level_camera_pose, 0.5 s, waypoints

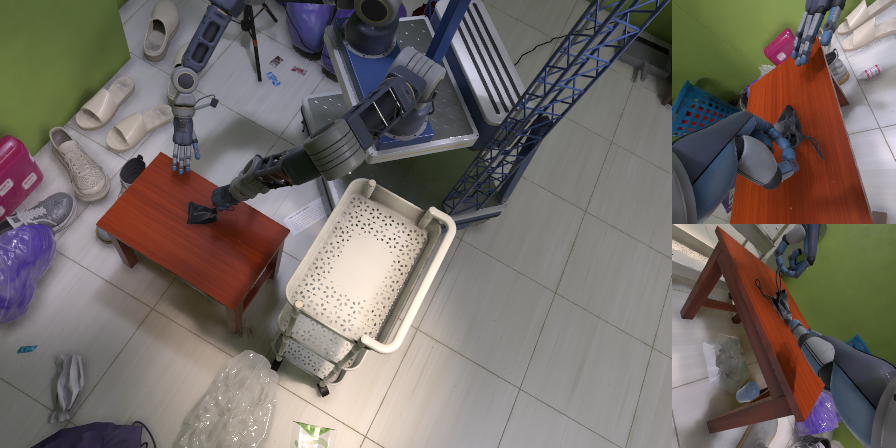R -208 1476 873, 1 98 -17, -1 -17 -98, 24, tips 47 87 62, 22 120 82, 4 126 89, -14 121 82. L -78 1429 688, 12 99 2, 99 -12 7, 0, tips 15 -33 91, 16 -44 91, 5 -38 53, -8 -37 47. Camera 1842, 14 90 41, 99 -16 0
R448869468501598483499483402024t500500500i500500500m500500500r500500500 L481857422512599502599488507000t500500500i500500500m500500500r500500500

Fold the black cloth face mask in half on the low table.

Rm500502497 L485865422515599501599485507000t500495498i501504498
